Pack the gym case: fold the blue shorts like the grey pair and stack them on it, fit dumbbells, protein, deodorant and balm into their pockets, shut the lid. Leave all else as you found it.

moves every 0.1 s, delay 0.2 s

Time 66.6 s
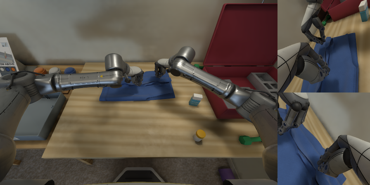C551 R529626390495600506436492576000t518545634i525554635m507554635r489556632e609590305 L496626370505600504423506437000t519448631i525442636m505456629r489444631e393575316 E500550

R492502496501487501500t505538475 L521503490501517499500t504466478
R491503496500488501500t505537476 L521504490501516499500t504466478
R491503496500489501500t504534478m501497499 L520505490500515499500t504466478
R491503496501490501500t504534478 L518505492500513499500t504466478
R492503496501491501500t504534478 L516505492500511499500t504466478
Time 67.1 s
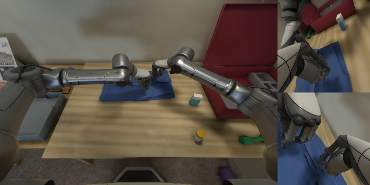C551 R525628388492600505420491559000t519552631i527556636m505542628r488555632e609587307 L508628366507600503407507463000t519448631i526442636m505458629r488445631e399572321 E500550

R494503496500492501500t501518491i495483492m500505502 L512503494500509499500t504466478
R495503497500494501500t501518492 L509502494500507499500t504466478
Rt502520490i493483492m500504502 L506502496500505500500t504466478
R498500498500498500500t504530481i490479489m500498499 L504501496500503500500t504466478
Rt504530480m500497498 Lt504466478
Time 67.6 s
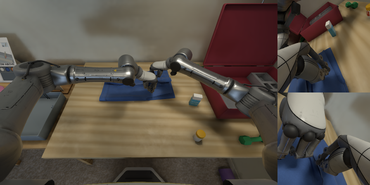C551 R521630387490599505413489547000t519554631i530554635m506546630r489556632e607586308 L515631362508600501402508480000t519447631i526442636m505458629r488445631e405570324 E500550

R499499499t503528482 Lt504466478
Rt502522487i492477489m499500500 L500499499t504466478
R499499499t502520488i493477489m499501501 Lt504466478
Rt502523485i493475488m499500500 Lt504466478
Rt503529481i491472486m500497499 Lt504466478
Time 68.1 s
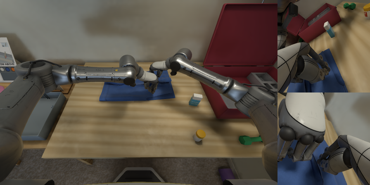C551 R521630387490599505412489546000t520556630i527558637m506545630r489556632e607586309 L516631362508600501402508482000t519447631i526442636m505458629r488445631e407569325 E500550

Rt504530479i491471485m500497498 L499499499t504466478
R499499499t503529480m500498499 L498499499t504466478
Rt502521487i492476489m500501501 Lt504467478
Rt502524485i492474488m500500501 Lt504467478
Rt503525484i491474487m500499500 Lt504466478
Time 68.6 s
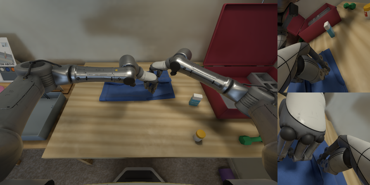C551 R521630387490599505412489546000t520557630i528558637m505544629r489556632e607586309 L516631362508600501402508482000t519447631i526442636m505458629r488445631e406569325 E500550

Rt502521488i492476489m500501500 Lt504466478
Rt501519489i493477489 Lt504466478
Rt502521487i492477489 Lt504466478 B503500500
Rt503525484i492474487m500499500 Lt504466478 B512500500
Rt503527482i492471486m500498499 Lt504467478 B522500500
R499502502t503526483i492473486 Lt504467478m500499500 B526500500
Rt502523486i492475488m500501500 Lt504467478 B521500500
Rt502522486 Lt504466478 B511500500
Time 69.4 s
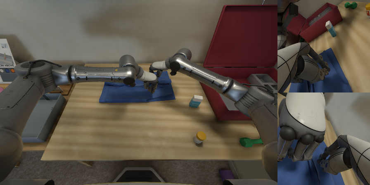C550 R521630388490599505412488546000t520557630i528559637m506544630r489556632e607587311 L516631363508600502402509482000t519447631i526442636m505458629r488445631e407570326 E500550

Rt502524485i492474487m500501500 Lt504466478
Rt503527482i491472486m500498499 Lt504467478m500501500
Rt503528481 Lt504467478
Rt503527482 Lt504467478
Rt502522486i492475488m500501500 Lt504467478
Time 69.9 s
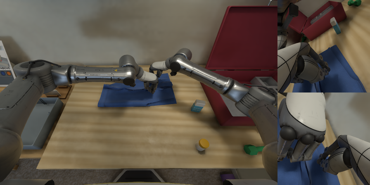C551 R521630387490599505412489546000t520557630i528559637m506544629r489556632e607586309 L516631362508600502402509482000t519447631i526442636m505457629r489444631e406569325 E500550

Rt502521488i492476489m500501501 Lt504467478
Rt502522486i492475488 Lt504467478
Rt503525484i492473487m500499500 Lt504467478
Rt502523486i492475488m500499500 Lt504467478
Rt502521487m500501500 Lt504467478
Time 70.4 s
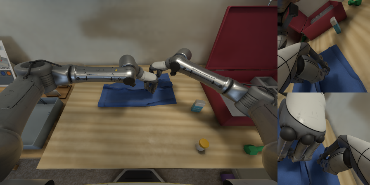C551 R521630387490599505412489546000t520557630i528559637m506545630r489556632e607586309 L516631362508600501402508482000t519447631i526442636m505457629r489445631e406569325 E500550

Rt502520488i493476489 Lt504467478
Rt502520488 Lt504467478
R499500498t502525484i492473487m500499500 L500501498t504467478
R499502498t503527483i492471486 L500504498t504467478
R499506499t503525483i492472486 L501509498t504467478
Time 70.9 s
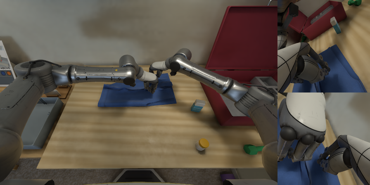C551 R521630387490599505412489546000t520557630i527560637m506545630r489556632e607586309 L516631362508600501402508482000t519447631i526442636m505457629r489445631e406569325 E500550

R499509499t502520487i493475488m500501500 L501513497t504467478
R499511498t501519489i493476489 L501515497t504467478
R498511498t502521488i492476489 L501516497t504467478
R498508498t503528481i491471485m500498499 L501513497t504467478
R498505499t503527482i492471485 L500509498t504467478
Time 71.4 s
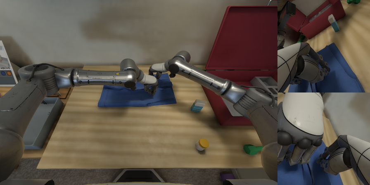C551 R520634387490599505412489546000t520557630i527559637m506545630r489556632e606588308 L516637361508600501402508482000t519447631i526442636m505457629r489445631e407573324 E500550

R499502499t502524485i491473487m500499500 L500505498t504467478
Rt501518490i492477490m500502501 Lt504467478
Rt501517490i492478490 Lt504467478
Rt501519489i492477490m500501501 Lt504467478
Rt502522486i491476488m500499500 Lt504467478
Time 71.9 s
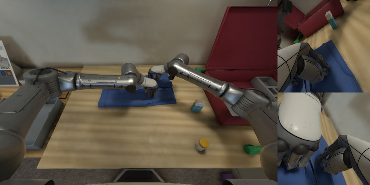C551 R520637387490599505412489546000t520558630i528559637m506545630r489556632e606590308 L517642361508600501402508482000t519447631i526442636m505457629r489445631e408576323 E500550

Rt502522487 Lt504467478
Rt501519489i492477489m500501500 L499501499t504467478
Rt501518489i492478490 L500502499t504467478
Rt502520488i492476489m500501500 L500503499t504466477i492530484m500502499r500504500
Rt503526483i492471486m500498499 L500504499t504466477
Rt503526483 L500504499t504466478i492530485
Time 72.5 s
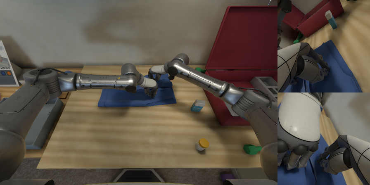C551 R520637387490599505412489546000t520557630i527560637m506545630r489556632e606590308 L517642361508600501402508482000t519447631i526442636m505457629r489445631e409577323 E500550

Rt502523485i492472487m500499500 L500504499t504466477m500502499
Rt501517490i493477489m500502501 Lt504466477
Rt501516491i493478490 Lt505465477m500502499
Rt501517490i493477490 Lt505465477
Rt502524485i491474488m500499500 Lt505465477
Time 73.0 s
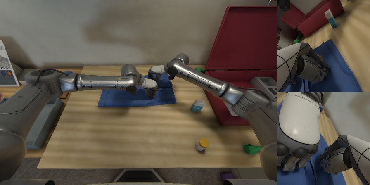C551 R520637387490599505412489546000t520558630i528560637m506545630r489556632e606590308 L517643362509600501402509482000t519447631i527443636m505459629r489448631e409578323 E500550

Rt503525483i490474487m500498499 L499504498t505465477
Rt502523486i492472487m500499500 Lt505465477
Rt501517490i493476489m500502501 Lt505465477
Rt501515491i493478490 Lt505465477
Rt501517490i492478490 Lt505465477
